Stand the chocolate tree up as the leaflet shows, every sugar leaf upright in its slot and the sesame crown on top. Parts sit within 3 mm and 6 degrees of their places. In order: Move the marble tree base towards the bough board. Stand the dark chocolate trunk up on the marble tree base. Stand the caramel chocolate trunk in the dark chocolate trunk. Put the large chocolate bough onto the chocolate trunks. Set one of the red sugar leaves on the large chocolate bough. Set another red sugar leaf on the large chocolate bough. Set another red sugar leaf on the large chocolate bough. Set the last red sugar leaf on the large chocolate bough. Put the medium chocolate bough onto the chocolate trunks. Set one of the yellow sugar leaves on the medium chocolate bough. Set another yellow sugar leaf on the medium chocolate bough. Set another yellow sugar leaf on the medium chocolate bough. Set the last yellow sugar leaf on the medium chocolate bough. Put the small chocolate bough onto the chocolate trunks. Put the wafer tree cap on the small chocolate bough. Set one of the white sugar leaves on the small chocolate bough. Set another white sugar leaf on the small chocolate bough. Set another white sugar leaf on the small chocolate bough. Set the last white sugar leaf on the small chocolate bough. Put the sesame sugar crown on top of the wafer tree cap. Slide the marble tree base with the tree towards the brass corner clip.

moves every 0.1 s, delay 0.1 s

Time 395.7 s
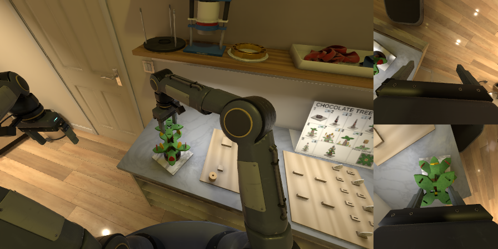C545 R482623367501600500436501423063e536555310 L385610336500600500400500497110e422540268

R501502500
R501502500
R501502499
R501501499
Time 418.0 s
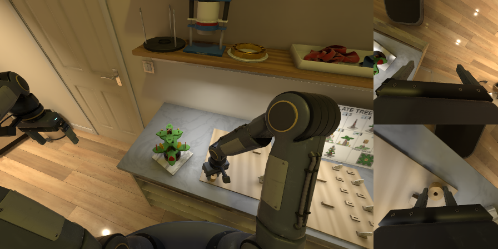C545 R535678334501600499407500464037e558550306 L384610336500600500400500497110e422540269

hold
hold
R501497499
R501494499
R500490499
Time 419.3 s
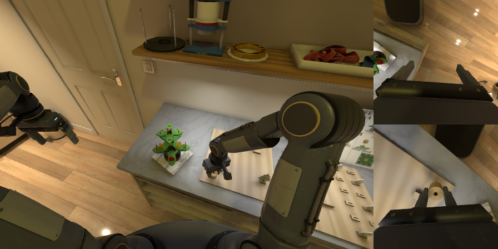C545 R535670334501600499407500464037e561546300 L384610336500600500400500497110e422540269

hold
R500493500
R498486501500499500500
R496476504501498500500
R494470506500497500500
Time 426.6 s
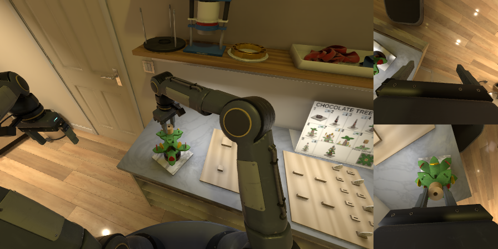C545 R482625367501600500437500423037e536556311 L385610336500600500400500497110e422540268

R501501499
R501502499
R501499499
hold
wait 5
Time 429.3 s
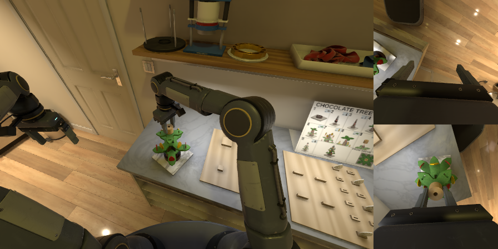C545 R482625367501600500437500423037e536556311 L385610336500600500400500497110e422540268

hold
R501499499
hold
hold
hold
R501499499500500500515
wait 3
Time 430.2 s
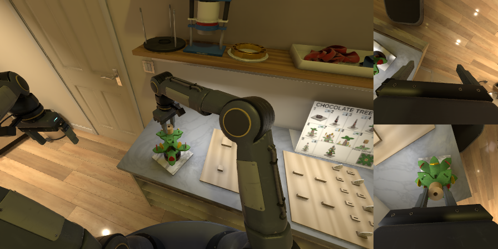C545 R482625367501600500437500423044e536556311 L385610336500600500400500497110e422540268

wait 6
R502499498
hold
hold
hold
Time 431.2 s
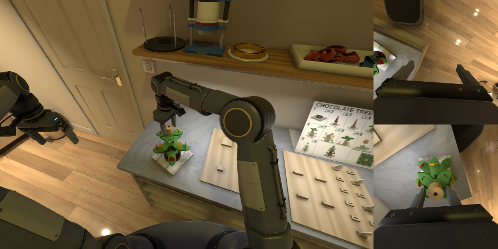C545 R482625367501600500437500423052e536556311 L385610336500600500400500497110e422540268

R502494499
R503488500
R506482499
R511479498
R521484496
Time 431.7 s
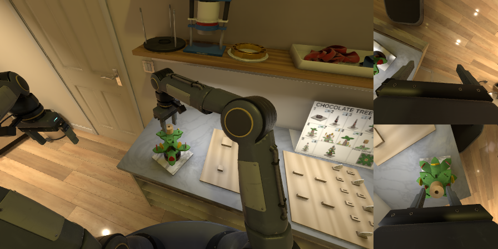C545 R484620367501600500437500423052e537554309 L385610336500600500400500497110e422540268

R530492495
R527497496
R517498497
R508499498
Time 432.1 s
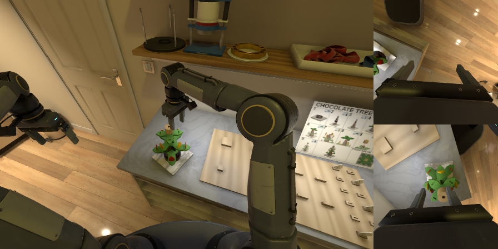C545 R494617366501600500437500423052e544550306 L385610336500600500400500497110e422540268

hold
hold
hold
R510502498501502500500
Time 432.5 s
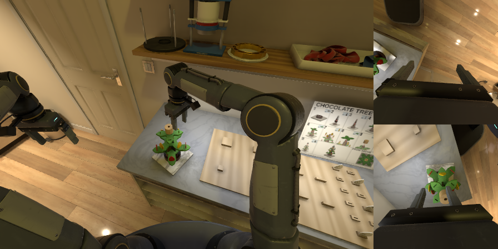C545 R495617366501600500437500423052e545550306 L384610336500600500400500497110e422540268

R520505497501504501500
R532508497501507501500
R541510497502510501500
R546512497502511502500
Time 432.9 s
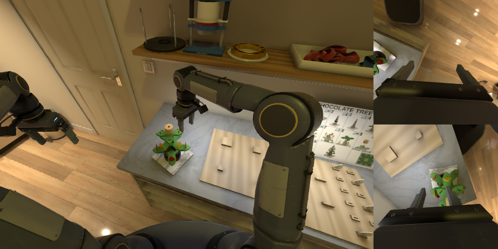C545 R507620365500600502429501429052e553547302 L385610336500600500400500497110e422540268

R546512498502511502500
R545512498502511501500
R545512497502511501500
R545512496502512502500
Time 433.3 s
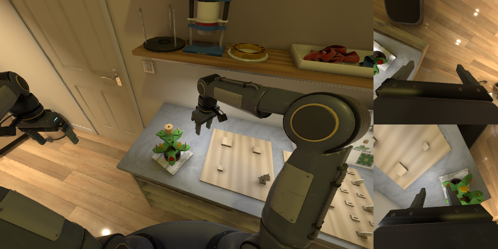C545 R526626365498600505419501442052e563544296 L384610336500600500400500497110e422540268

R544512496502512502500
R544512497502512501500
R541511498503513500500
R537509498503514500500
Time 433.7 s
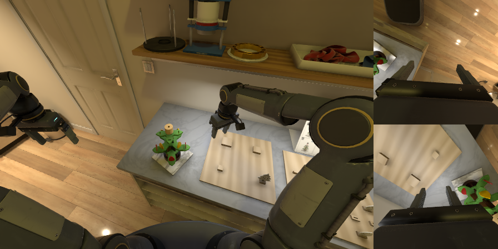C545 R544631364497600509409501458052e570543290 L384610336500600500400500497110e422540269

R535508498504516500500
R534507498504517499500
R534506498504517499500
R534505499504517499500
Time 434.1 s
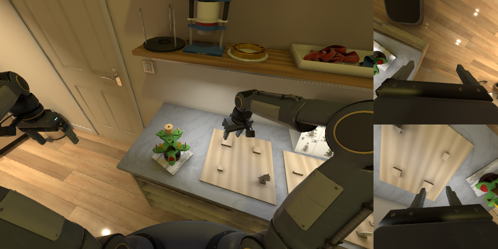C545 R558635364501599515402504481052e574542286 L384610336500600500400500497110e422540269

R534506499504517499500
R533506499504517499500
R533507498504517499500
R533507498504516499500
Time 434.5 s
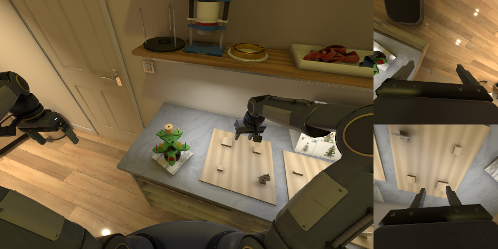C545 R572637364506598519400505506052e575541284 L384610336500600500400500497110e422540269

R533508497504517499500
R534508497504517499500
R533508498504516499497
R533508498504517499500
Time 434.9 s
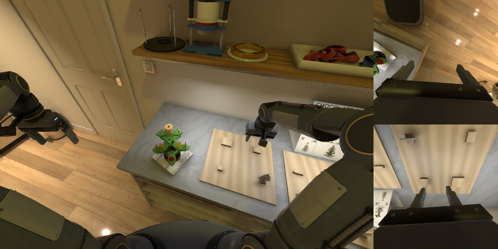C545 R587641363513597523405505531052e577542284 L384610336500600500400500497110e422540269

R532509497504517499500
R533508497505517499500
R534506498505517499497
R534506497504517499500
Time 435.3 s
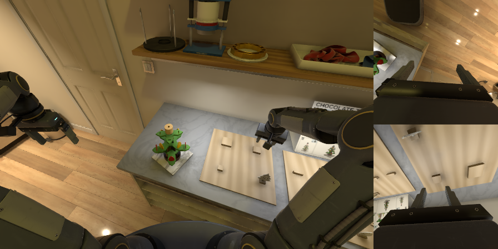C545 R599644362519595525414504551046e577542285 L384610336500600500400500497110e422540269

R535506497504517499497
R536506497504516499500
R540505495503517498497
R544504494502517497500
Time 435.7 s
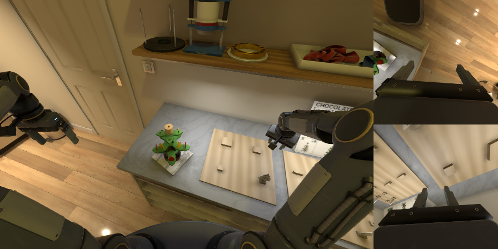C545 R614647362526594524430501571040e578544288 L384610336500600500400500497110e422540269

R545504492501517496497
R546505492501517496500
R547505493501517496497
R546504493501516496500
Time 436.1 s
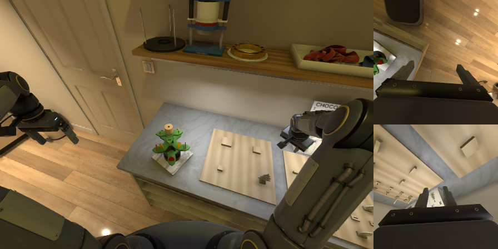C545 R636650359537591517453503588034e580549296 L384610336500600500400500497110e422540269

R547504491501517496497
R545503491501517496500
R546503491501517495497
R545503492501517495500
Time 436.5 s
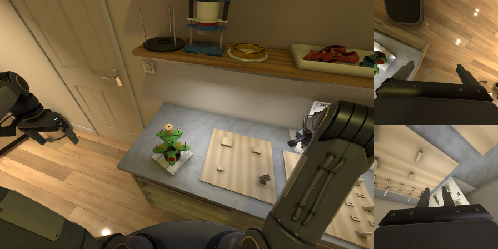C545 R656652356546589507476504597028e584556304 L384610336500600500400500497110e422540268

R545503493502516496497
R545502493501516496500
R546502492501517496497
R545503492501517496500
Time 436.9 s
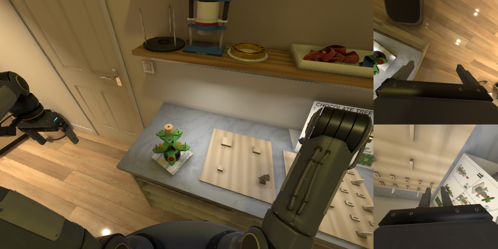C545 R675653353551586496501504600022e590567312 L384610336500600500400500497110e422540268

R545503491501517495500
R544504491501517495500
R542504492501515496500
R527503494501510498500
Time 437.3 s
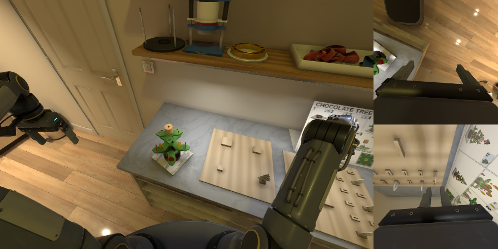C545 R692655350553583485524502597022e597578316 L384610336500600500400500497110e422540268

R509500497501503499500
hold
hold
hold
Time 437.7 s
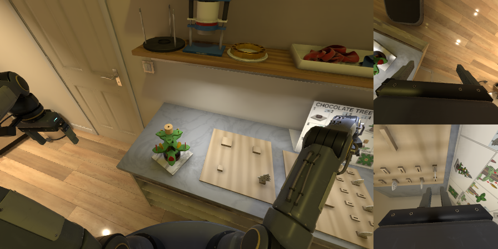C545 R696655349554583483529501596022e602586316 L384610336500600500400500497110e422540268

hold
R498499500
hold
hold
hold
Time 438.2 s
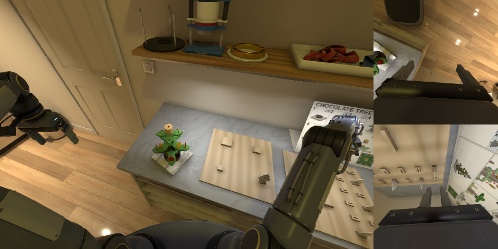C545 R696655349554583483529501596022e602585316 L384610336500600500400500497110e422540268

R509511496500503499500
R518522494500505499500
R516525494500504499500
R508517496
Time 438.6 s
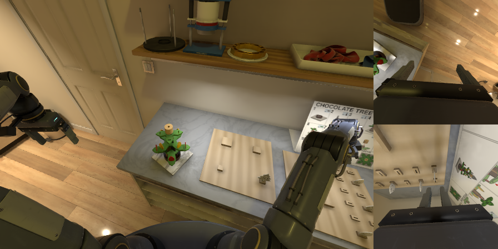C545 R701663348553582480533501594022e606594317 L384610336500600500400500497110e421540268

R501508497
hold
hold
hold
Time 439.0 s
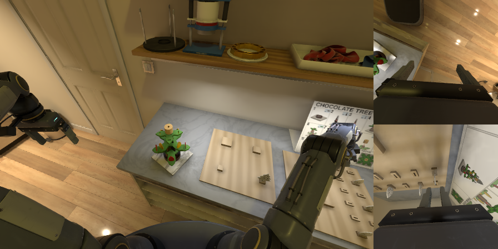C545 R701665347554582480533501594022e607596317 L384610336500600500400500497110e422540268

R500499499
R500501499
R499503499
R499504499
R499505499
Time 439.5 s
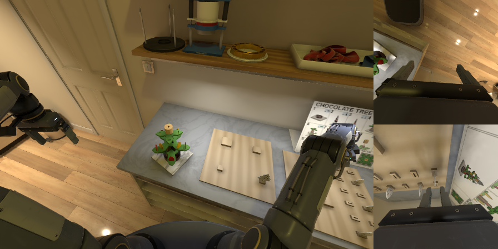C545 R701666348554582481533500594022e607596317 L384610336500600500400500497110e422540268

R499506498
R499505498
R499504498
R499505498
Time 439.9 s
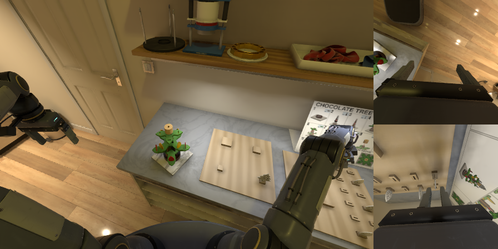C545 R701669347554582480533501594022e607597317 L384610336500600500400500497110e422540268

R499505499
R499504499501500500500
R499504499
R500505499
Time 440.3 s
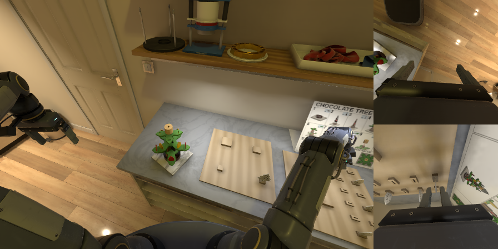C545 R701671347554582481533500594022e607598318 L384610336500600500400500497110e422540268

R500505499
R500505499
R499503499
R499501499
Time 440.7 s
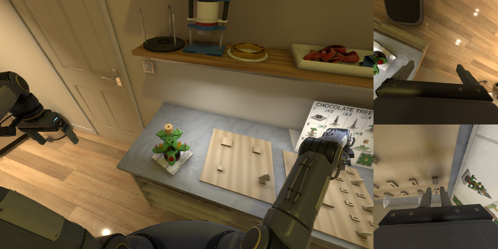C545 R701674347554582481533500594022e607600318 L384610336500600500400500497110e422540268

hold
hold
R500499500500500500497
R500498500500500500508
hold
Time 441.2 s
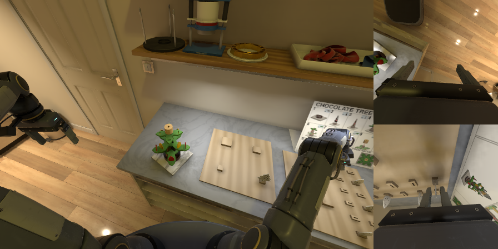C545 R701674347554582481533500594022e608600318 L384610336500600500400500497110e422540268

hold
R499499499500500500497
hold
hold
R500499499500500500508
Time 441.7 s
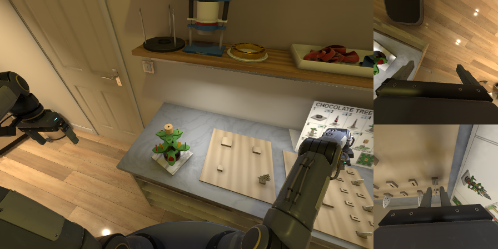C545 R701674347554582481533500594016e608600318 L384610336500600500400500497110e422540268

R500499499500500500497
hold
hold
hold
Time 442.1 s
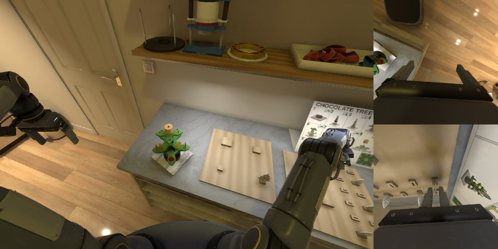C545 R701674347554582481533500594014e608600318 L384610336500600500400500497110e422540268

R499499499500500500497
hold
R499499499500500500497
hold
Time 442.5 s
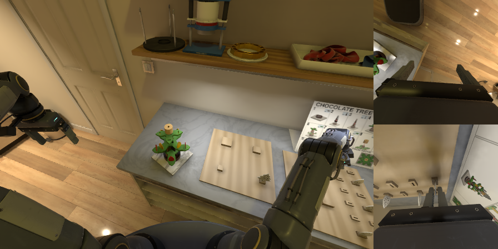C545 R701674347554582481533500594009e608600318 L384610336500600500400500497110e422540268

R500499499500500500497
hold
hold
hold
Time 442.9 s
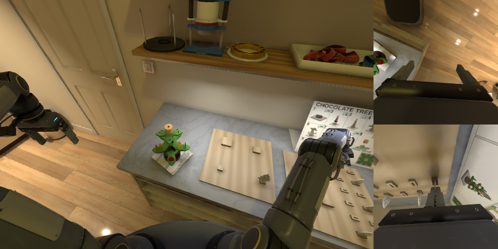C545 R701674347554582481533501594001e608601318 L384610336500600500400500497110e422540268

R499498499
R499496499500500500508
R499495499
R500494499
R500493499
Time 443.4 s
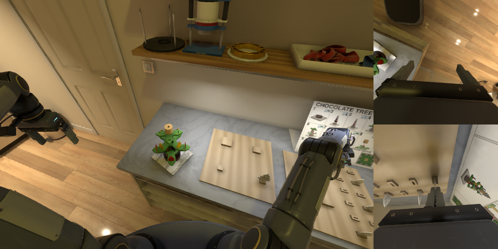C545 R701672347553582481533501594002e608600318 L384610336500600500400500497110e422540268

R499493499
R499493499
R499493499
R499493499
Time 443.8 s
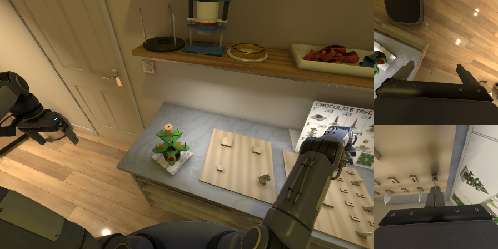C545 R701670347554582481533501594002e607598317 L384610336500600500400500497110e422540268

R499493499
R500493499
R500494500
R499497499
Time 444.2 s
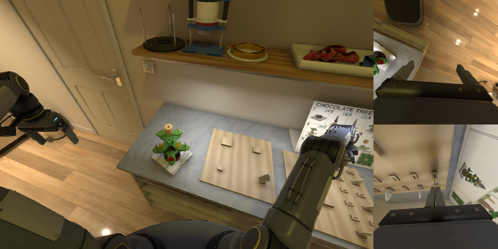C545 R701668347553582481533501594002e607597317 L384610336500600500400500497110e422540268

hold
hold
R493493500501498500500
R486485501501496500500
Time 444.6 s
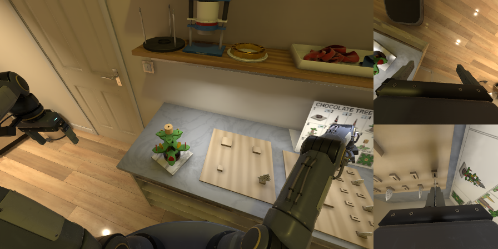C545 R700667347554582482532500595002e606595317 L384610336500600500400500497110e421540268

R477474501500493500500
R471469502499491500500
R466472504500489500500
R464480506500487500500
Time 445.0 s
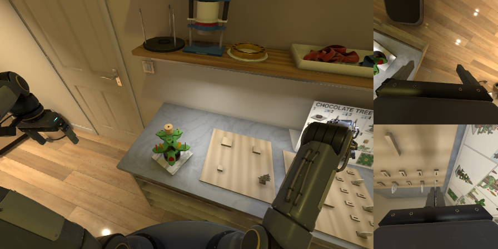C545 R689656349556582489520500598002e596577316 L384610336500600500400500497110e422540268

R462487507500485500500
R461491509500483500500
R462493509500483500500
R463493509500483500500
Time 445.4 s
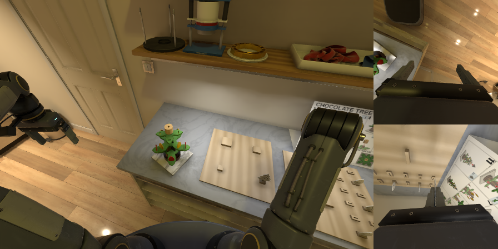C545 R673652353557582503496500600002e586563311 L384610336500600500400500497110e422540268

R462493509500483500500
R462494509500483500500
R461494509500483500500
R461494509500484500500
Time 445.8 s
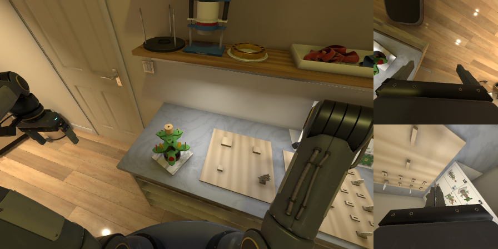C545 R659649356556582515474500596002e580556306 L384610336500600500400500497110e422540268

R461493509500484500500
R461493509500483500500
R460492509500482501500
R461492508500483501500
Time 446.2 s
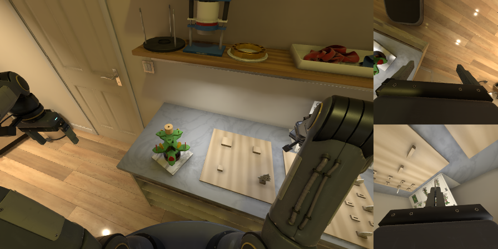C545 R640646361549582530448500585002e574547297 L384610336500600500400500497110e422540269

R460492508500483500500
R461494507500483500500
R460493508500483500500
R460492508500483500500
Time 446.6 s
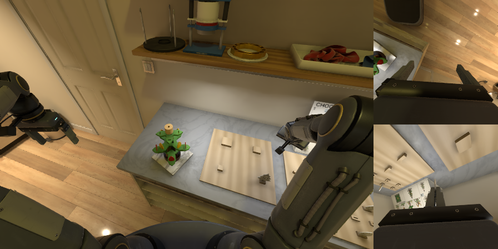C545 R623643365540582541428500570002e572543289 L384610336500600500400500497110e422540269

R461492506500483500500
R463493504500483500500
R465492503500482500500
R466491502500482500500
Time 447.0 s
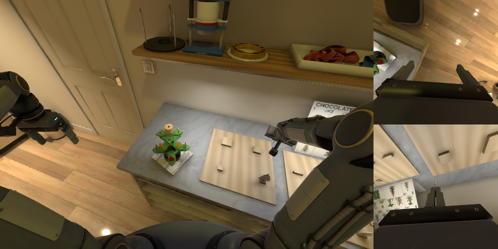C545 R607640367529581550413501549002e573540282 L384610336500600500400500497110e422540269

R466491501500483500500
R466491502500483500500
R467492502500483501500
R468492502500484501500
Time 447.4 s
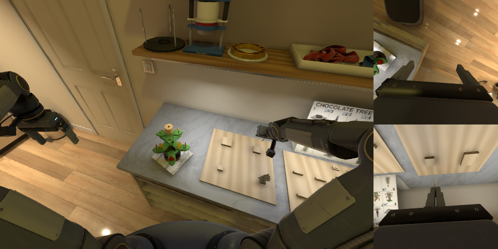C545 R593637368515581556403501525002e577539275 L384610336500600500400500497110e422540269

R468492501500483500500
R466491500500482500500
R466491499500483500500
R466491499500483500500
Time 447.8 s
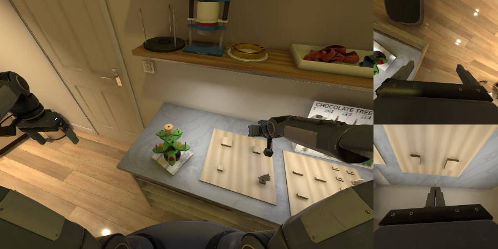C545 R579633369501582558400501501002e580539271 L384610336500600500400500497110e422540269

R466491500500483500500
R468491500500483501500
R468491500500483501500
R467490499500482500500
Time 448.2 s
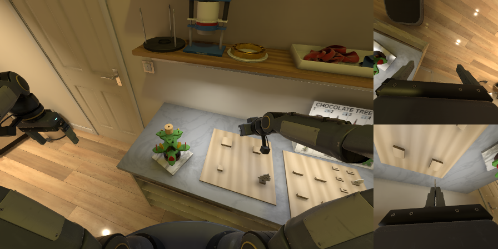C545 R565630369487582556403501476002e581540270 L384610336500600500400500497110e422540269

R466490499500482500500
R466490500500483500500
R466490499500483500500
R468491499500483500500
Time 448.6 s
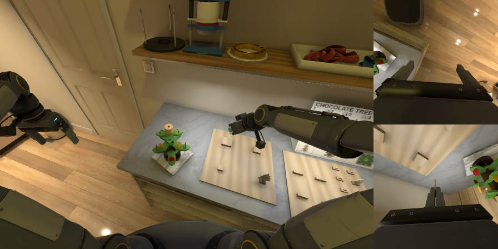C545 R550625369473582551412501452002e581540272 L384610336500600500400500497110e422540269

R467491500500483500500
R466492502500483500500
R466492503500483501500
R467492503500483501500
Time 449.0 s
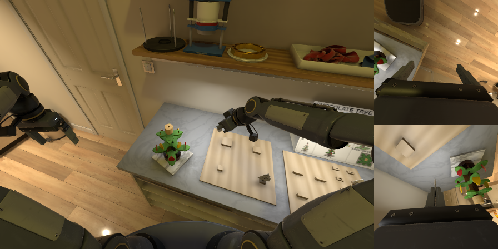C545 R536622370461582542428501431002e581541278 L384610336500600500400500497110e422540269

R468492503500483500500
R471492503500484500500
R481494502501490501500
hold
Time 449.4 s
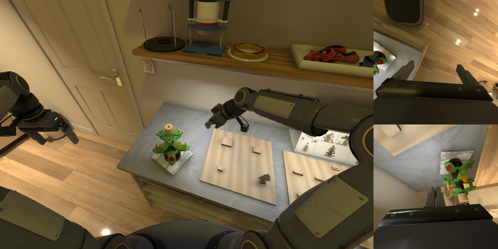C545 R524619372453582533444501417002e580543284 L384610336500600500400500497110e422540268

R501499499500500500500
hold
R500500499
R498500499500499500500
